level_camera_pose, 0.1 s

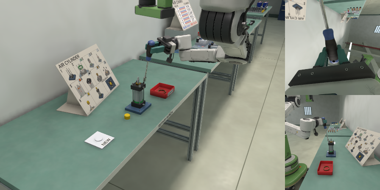R 40 338 1168, -81 0 -59, 57 23 -79, 32. Base. Camera 684, 0 45 89, 100 -1 0
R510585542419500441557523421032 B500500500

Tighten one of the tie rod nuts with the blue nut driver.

R510585542419500441557523421000
